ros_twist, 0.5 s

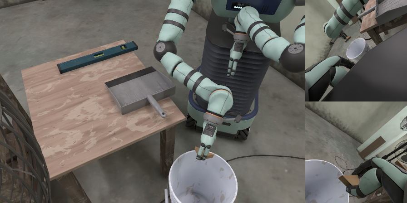R 683 -62 535, 22 -5 -98, 96 -19 22, 24, tips 12 21 104, 18 56 105, 3 59 105. L 277 -20 614, -9 0 -100, -100 0 9, 81, tips 13 10 103, 18 -89 104, 3 -90 105. Camera 1125 -92 1262, -64 -22 -74, -30 95 -3

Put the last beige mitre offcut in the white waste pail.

right_twist: {linear: {x: 0.026, y: 0.024, z: -0.095}, angular: {x: -0.01, y: -0.05, z: 0.04}}
right_gripper: {position: 0.009}
right_thumb: {thumb_x: 0.000, thumb_y: 0.000, thumb_z: 0.000}
right_index: {index_x: 0.000, index_y: 0.000, index_z: 0.000}
right_middle: {middle_x: 0.000, middle_y: 0.000, middle_z: 0.000}
left_twist: {linear: {x: 0.000, y: 0.001, z: 0.000}, angular: {x: 0.00, y: 0.00, z: 0.00}}
left_gripper: {position: 0.081}
left_thumb: {thumb_x: 0.000, thumb_y: 0.000, thumb_z: 0.000}
left_index: {index_x: 0.000, index_y: 0.000, index_z: 0.000}
left_middle: {middle_x: 0.000, middle_y: 0.000, middle_z: 0.000}
